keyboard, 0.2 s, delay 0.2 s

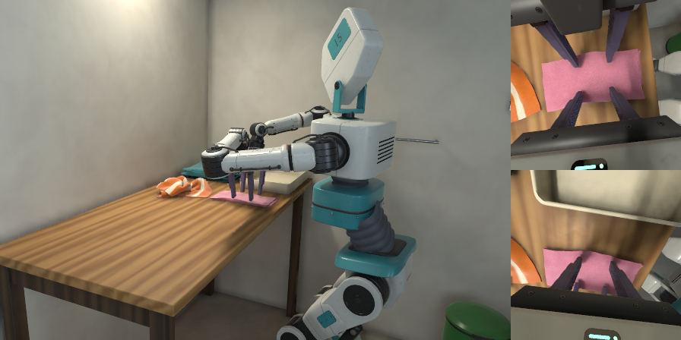R -1 459 1566, -8 98 -20, 93 0 -37, 67. L -36 459 1488, 9 97 22, 93 0 -38, 65. Base. Camera 1290, 1 23 97, 100 -4 0

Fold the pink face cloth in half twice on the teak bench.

R> f2 x3 L> f2
